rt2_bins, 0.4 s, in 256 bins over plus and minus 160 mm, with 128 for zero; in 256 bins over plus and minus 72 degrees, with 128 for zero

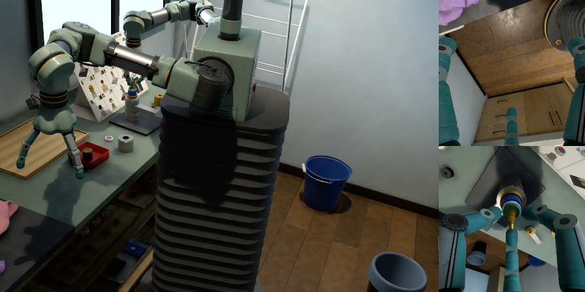R 432 -373 987, 0 0 -100, -14 -99 0, 31, tips 0 -24 147, 20 11 146, -20 12 147. L 348 492 1138, 0 0 -100, 0 -100 0, 142, tips 0 82 147, 71 -41 147, -71 -41 147. Base. Camera -110 1422 1786, 7 -86 -50, -98 -15 11

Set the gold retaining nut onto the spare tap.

0 120 104 160 128 128 135 142 128 120 128 135 132 128 121 132 128 128 128 128 128 128 128 0 128 128 128 128 128 128 128 128 128 128 128 128
